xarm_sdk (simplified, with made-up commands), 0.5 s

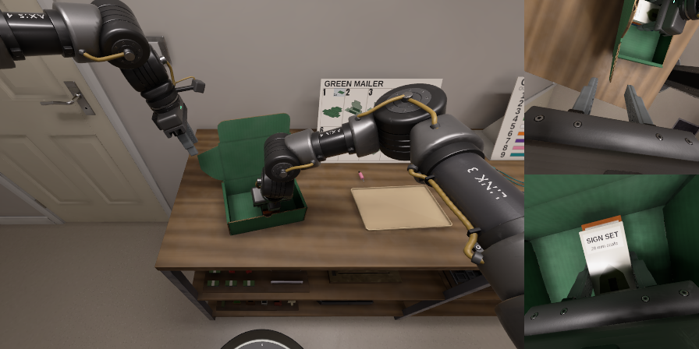R 543 -18 22, 36 8 -93, 21 -98 0, 51. L 586 188 227, -1 -25 -97, -97 -22 7, 43. Base. Head 0 49. Camera 128 1 627, 66 0 -75, 0 -100 0
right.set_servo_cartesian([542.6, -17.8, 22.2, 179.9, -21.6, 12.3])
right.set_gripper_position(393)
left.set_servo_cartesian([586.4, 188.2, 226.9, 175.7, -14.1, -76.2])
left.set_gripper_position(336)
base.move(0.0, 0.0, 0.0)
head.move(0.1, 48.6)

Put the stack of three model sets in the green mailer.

right.set_servo_cartesian([543.0, -17.9, 19.2, 180.0, -21.9, 12.3])
right.set_gripper_position(540)
left.set_servo_cartesian([586.6, 188.2, 226.8, 175.7, -14.1, -76.2])
